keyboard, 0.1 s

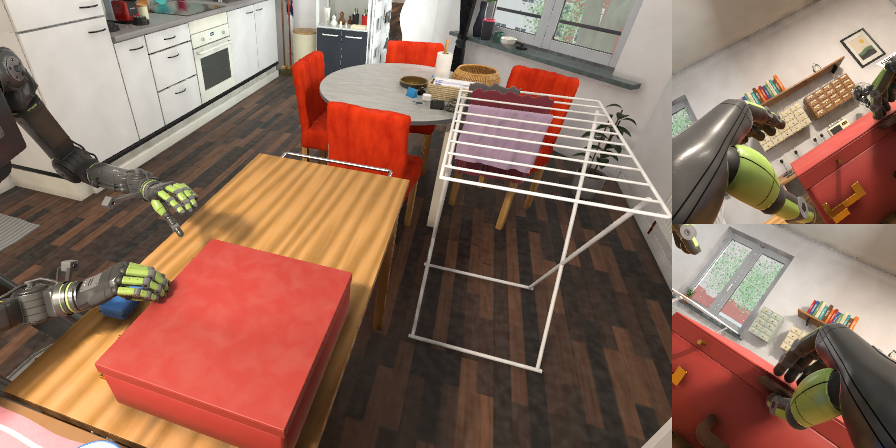R -345 607 589, 84 52 17, 52 -85 8, 20, tips 15 30 124, 21 65 126, 4 65 126, -12 65 122, -28 67 109. L -354 573 784, 65 48 -59, -35 88 32, 92, tips 15 7 124, 21 -100 126, 4 -100 126, -12 -100 122, -28 -99 105. Base. Camera 724, 2 59 81, 100 -3 0

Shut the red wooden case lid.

R> a4 r1 z41 thumb 0 -16 -1 index 0 12 0 middle 0 12 0 ring 0 10 0 little 0 9 0 L> d1 f1 s1 z4
